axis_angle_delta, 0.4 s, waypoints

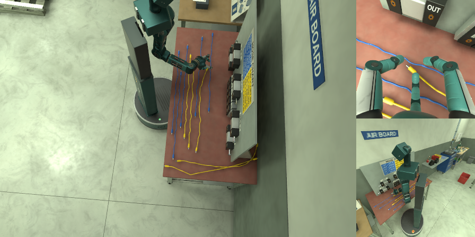R 396 -141 82, 67 -14 -72, -49 -82 -29, 46, tips 0 -38 153, 24 14 153, -24 14 153. Base. Camera -346 -1001 2122, 15 26 -95, 90 -43 3

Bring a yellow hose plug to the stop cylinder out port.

position: 0.0 0.0 -0.8; rotation: -0.70 0.02 0.71 17.3; gripper: 2.8; thumb: 0.0 1.1 -0.1; index: -0.6 -0.4 -0.2; middle: 0.6 -0.3 -0.2
base: 0.0 0.0 0.0
